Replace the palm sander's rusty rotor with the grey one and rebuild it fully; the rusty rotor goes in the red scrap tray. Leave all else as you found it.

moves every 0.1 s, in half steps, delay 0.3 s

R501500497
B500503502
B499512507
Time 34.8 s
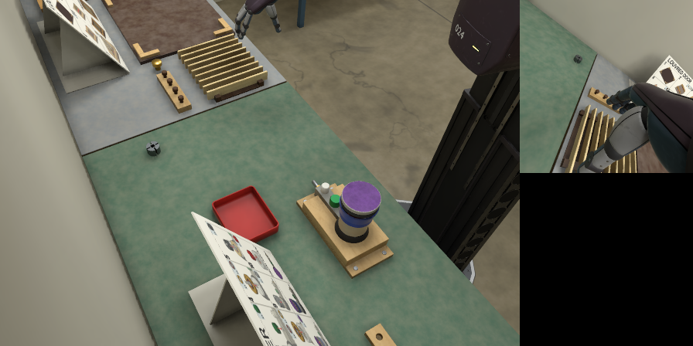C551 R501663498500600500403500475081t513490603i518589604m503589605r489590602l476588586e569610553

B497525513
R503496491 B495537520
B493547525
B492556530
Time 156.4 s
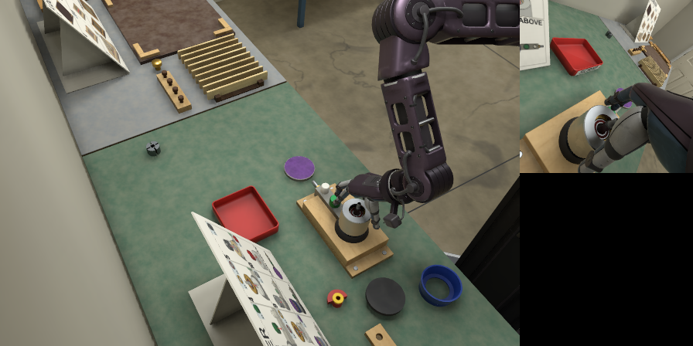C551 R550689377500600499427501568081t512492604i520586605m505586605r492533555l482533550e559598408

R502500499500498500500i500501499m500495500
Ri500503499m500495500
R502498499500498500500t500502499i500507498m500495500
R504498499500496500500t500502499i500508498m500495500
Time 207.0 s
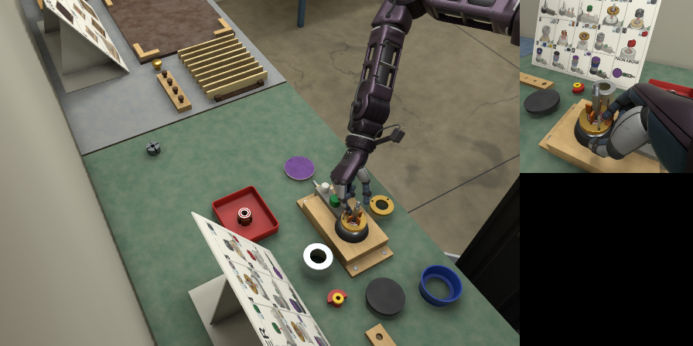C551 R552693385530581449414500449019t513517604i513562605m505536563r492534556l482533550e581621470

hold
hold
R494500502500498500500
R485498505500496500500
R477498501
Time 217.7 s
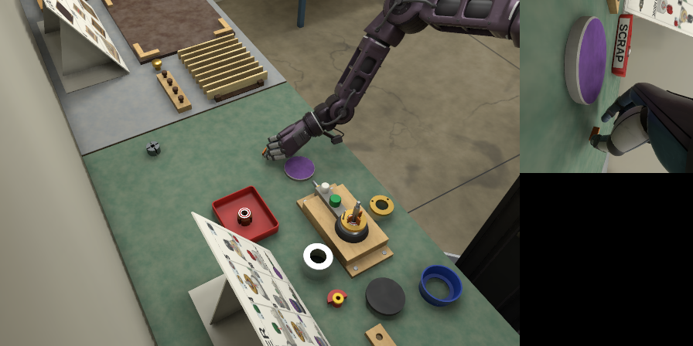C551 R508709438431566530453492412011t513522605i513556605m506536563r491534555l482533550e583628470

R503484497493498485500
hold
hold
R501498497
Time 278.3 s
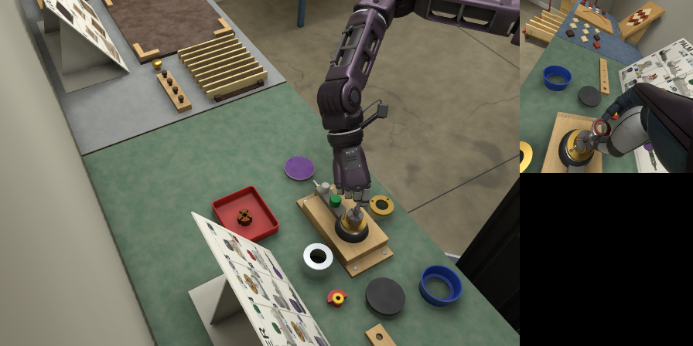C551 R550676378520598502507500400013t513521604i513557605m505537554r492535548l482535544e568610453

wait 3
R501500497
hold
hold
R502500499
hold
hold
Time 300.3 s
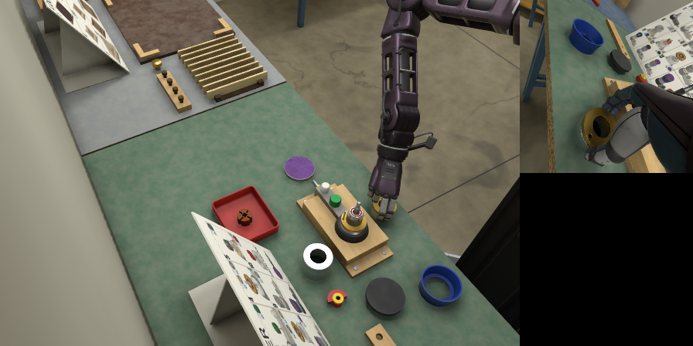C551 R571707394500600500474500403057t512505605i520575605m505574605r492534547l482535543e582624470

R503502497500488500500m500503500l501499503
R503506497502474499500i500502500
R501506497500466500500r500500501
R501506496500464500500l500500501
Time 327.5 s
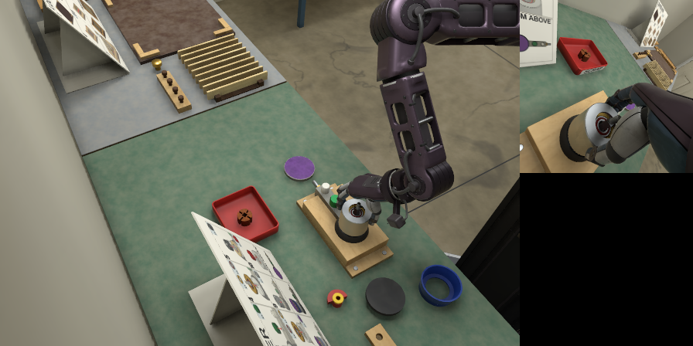C551 R551690377501600500427501569056t511506604i520575606m504574605r492536547l482535543e559600410

R503500501500382500500t501487499i500509499m501511500r500498502l500499501e495498582
R506500500500374500500t502486498m501508500r500499505l500498505e495530630
R504500501500374500500t501493500r500499504l500499503e506548662
R503498501498374501500i500501500e524552667
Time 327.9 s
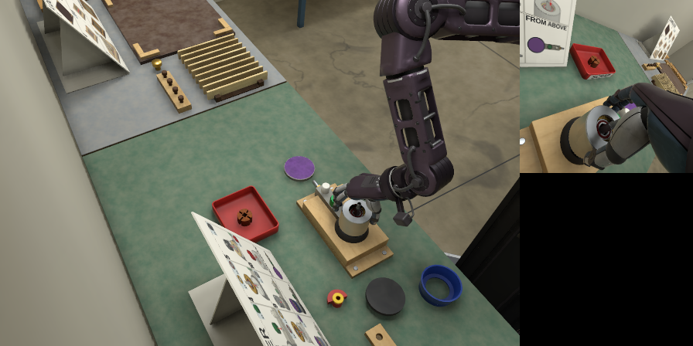C551 R550690377501600500410501543067t511501604i520581606m504580605r492536547l482535543e560596408

R502498499498374501500t500502501r500501503l501499502e536544652
R504498499498372501500r500500503e540532619
R502498499498374501500l501499502e530504574
R502498499497384499500r500500502l500500502e510472518
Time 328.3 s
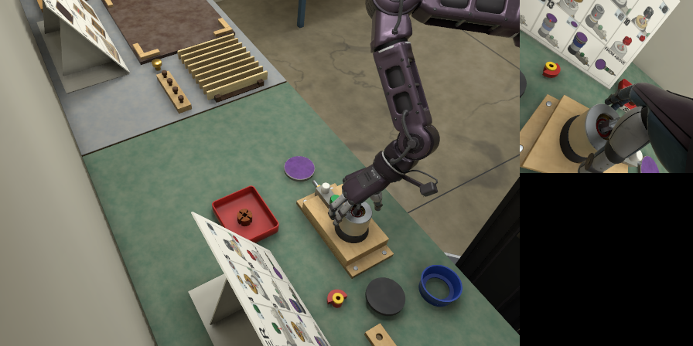C551 R550690377502600501412502453081t512491604i520587605m505586605r492534552l482533546e562605441

R499496498496412501500e498456486
R499496496496444501500r500500501
R499496498498464501500
R500498500500470500500
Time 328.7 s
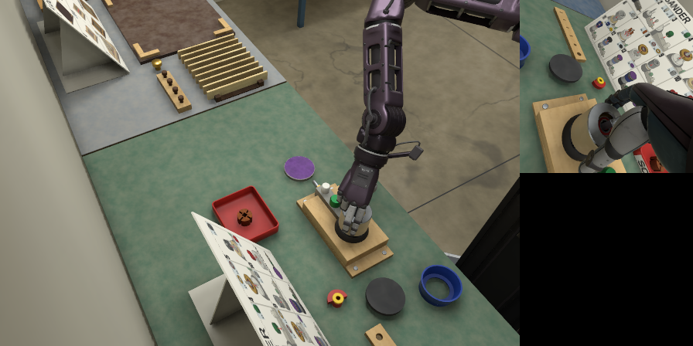C551 R551690377501600502462502408081t512492604i520586605m505586605r492534555l482532549e566604449

R500500500500470500500
R501500497500470500500
R505498496500468500500
R506498498500466500500
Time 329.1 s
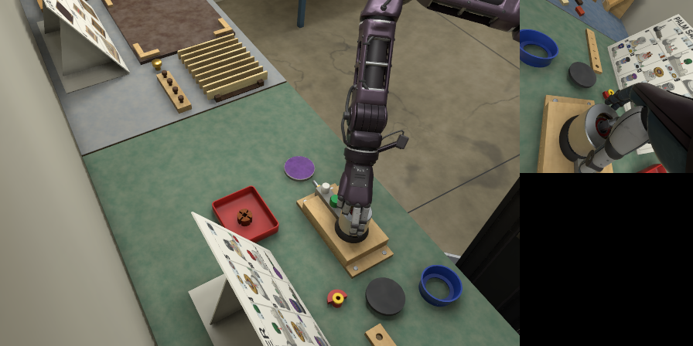C551 R550690377500600501486501401081t512492604i520586605m505586605r492534555l482532550e565600446

R502500499500448500500
R502500499500422500500
R502500499499398498500e485542461
R503498497497384499500
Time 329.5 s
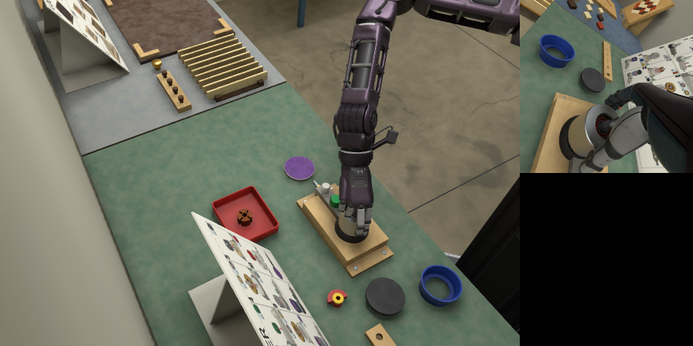C551 R550690377500600501508501400081t512492604i520586605m505586605r492534555l482532550e566607449

R503498495498378501500e472518412
R503500497500374500500e475508401
R502498499501394502500
R502498499503438501500
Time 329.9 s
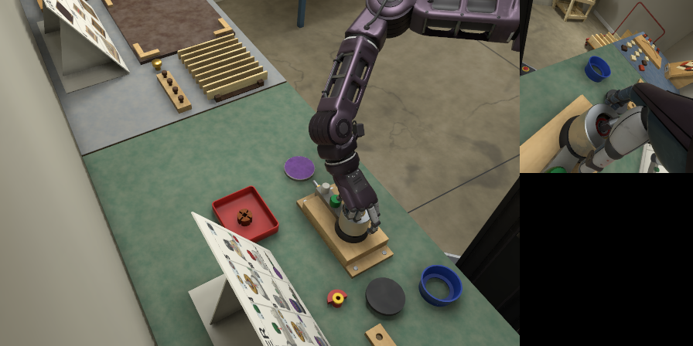C551 R550690377500600500568500426081t512492604i520586605m505586605r492534555l482532550e563615443

R503500501503478501500
R503500501
hold
Rt500505501i500496501m500496500
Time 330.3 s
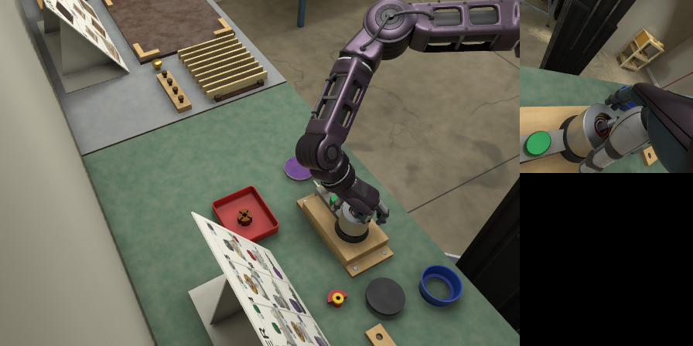C551 R550690376500600500597500475081t512492604i520586605m505586605r492534555l482532550e560616428

Rt500513500i500487500m500488500
hold
Rt500502500i500501500m500499500
R502498499500502500500t501508500i500498500m500497499r500500498l500501499
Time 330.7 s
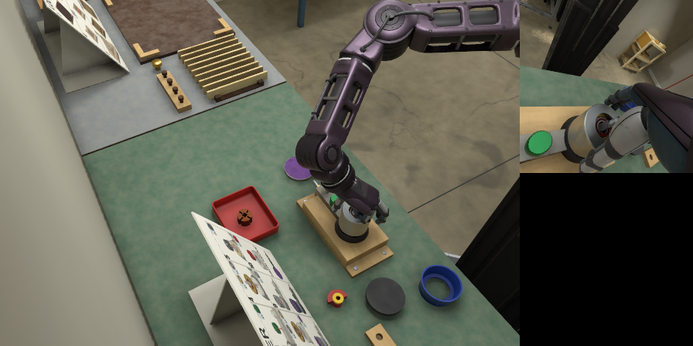C551 R550690377500600500597500476076t512495605i520584606m505584605r492534555l482532550e560616428

Rt501518499i499491500m500491499l501500498
R502498499500508500500t501520498i499488499m500489499r499500498l501500498
R504500499501544502500t501518498r499500498l501500498e505494534
R504500501501586502500t501518498i499491500m500491499r500500498l500500498
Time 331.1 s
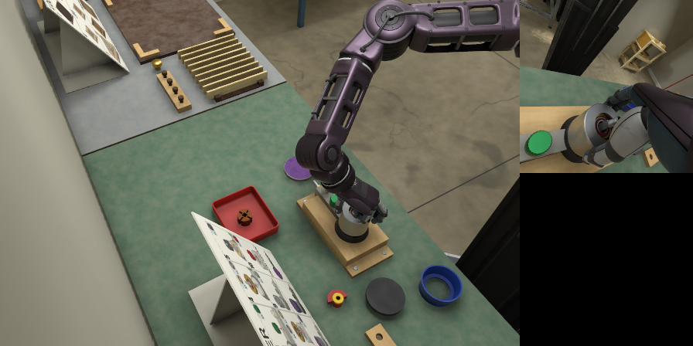C551 R550690377500600500597500475058t513505605i520576606m505576605r492534554l482533549e560616428

R504498501500616500500t501515499i499493500m500493499r500500498l500500498e520486590
R503498501498622501500t501511500i500495500m500496500r500500498l500500498
R502498499498618501500t502508500i500497500m500497500r500500498e527474577
R502498499501612502500t503505500i500498500m500498500r500500498l500501499
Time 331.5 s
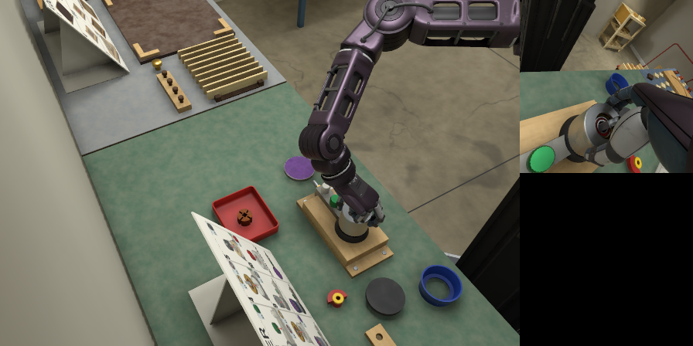C551 R550690377499600501582501442055t512506605i520574605m505574605r492534552l482533546e561615434

R504498499500592500500r500501499
R503498497498564501500i499497500
R504498499498544501500t502508500i499496500m500496500l500501500e493446479
R504498499501536502500r500501499e492452475
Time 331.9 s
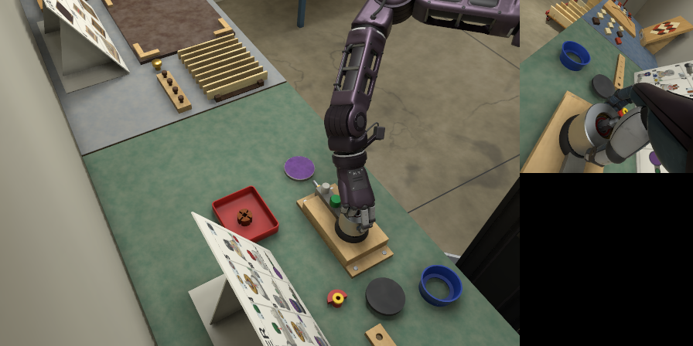C551 R550690377500600502519502402057t512505605i520575605m505575605r492534549l482533545e565610448

R504498499500534500500m500497500l500501499
R505500496499534498500t502506500e509520520
R506500498499534498500i500497500
R506500498500544500500m500498500r500500501l500499501
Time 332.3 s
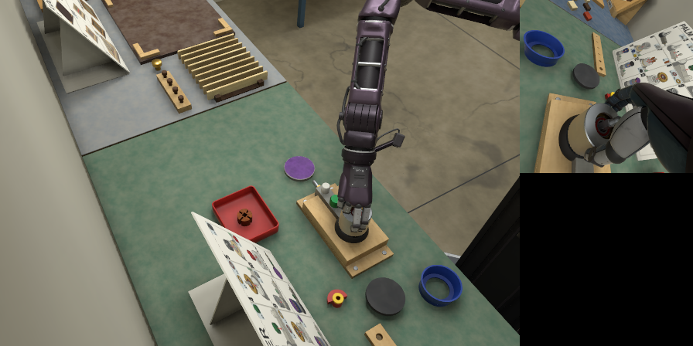C551 R550690377500600501489501401057t512505604i520575605m505574605r492535549l482535544e565601446

R504498499503568501500t504506501i500499501
R502498499503594501500e514562523
R499498498501614502500t505507500i499498500
R499498498499620503500t504510500i499494500m500494500
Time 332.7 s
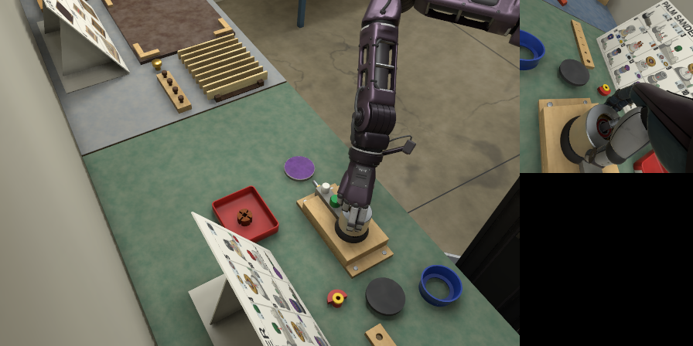C551 R551690377501600501458501409057t511505604i520574605m505575605r492536549l482534544e568611454

R499498498499608503500t503517499i499491500m500491499e482540449
R501498497501590502500t502519498i499491500m500490498r500500499l501501499
R503500497502576499500r500500498e470490428
R504500494502576499500m500492499e456430390
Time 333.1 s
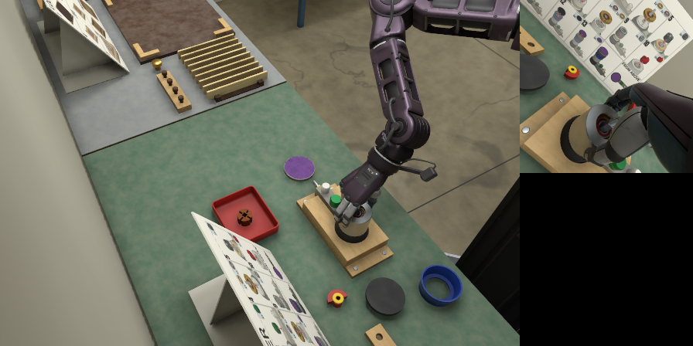C551 R550690377501600500412501453056t513505605i520574605m505574605r492536549l482534545e568618452

R501500497502588499500t503515499i500492500m500492499l500500499
R498498501504602501500t504510500i500493500m500493500
R499496503504616501500t504507500i500495500m501495500r499501499e494416344
R498496501504616501500t502505500i500497500m500496500e505442372
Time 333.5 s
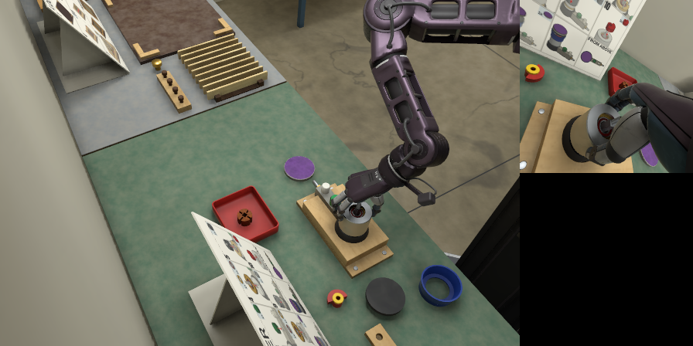C551 R551690376502600499400502503055t511507605i519575605m504575605r492536548l482535544e562617438

R500498500503580501500t500503500i500499500m500499500r501500500e509470422
R502498499502530499500t499500500i500502500m500501500r501499501
R503500501502464499500t500498500i500504500m500504500e503480497
R503498501502412499500t501496500i500506500m500506500
